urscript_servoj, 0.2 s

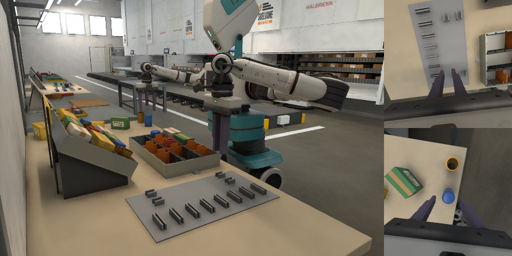R joints 126 100 -111 101 -93 105 -94, 318 -557 949, 0 0 -100, -99 -12 0, 77. L joints 100 83 -82 123 101 -104 -132, 337 372 987, 0 0 -100, 12 -99 0, 24. Torso joints 330. Base. Camera 747 1058 1259, -40 -88 -25, -91 41 1
servoj([2.1990, 1.7412, -1.9377, 1.7702, -1.6194, 1.8352, -1.6486]) # right
rq_move(101) # right
servoj([1.7448, 1.4519, -1.4305, 2.1400, 1.7608, -1.8216, -2.3080]) # left
rq_move(207) # left
set_torso([0.330])
set_base([0.000, 0.000, 0.0000])

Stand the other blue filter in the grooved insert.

servoj([2.1720, 1.7533, -1.9575, 1.7778, -1.6294, 1.7904, -1.6515]) # right
set_base([0.000, 0.000, 0.0003])
